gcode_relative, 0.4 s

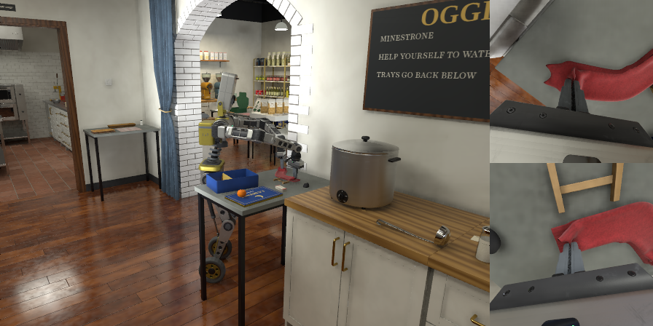R 579 -183 38, 0 14 -99, -73 68 9, 2. L 491 44 36, 9 -10 -99, -19 -98 9, 3. Base. Camera 469 -2540 743, -10 96 -25, 99 10 0

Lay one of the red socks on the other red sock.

T1 G91 G1 X3.8 Y-0.3 Z-12.7 A0.2 B0.6 C0.0 S16.3
T2 G91 G1 X3.0 Y3.9 Z-12.5 A0.1 B0.2 C0.0 S21.4
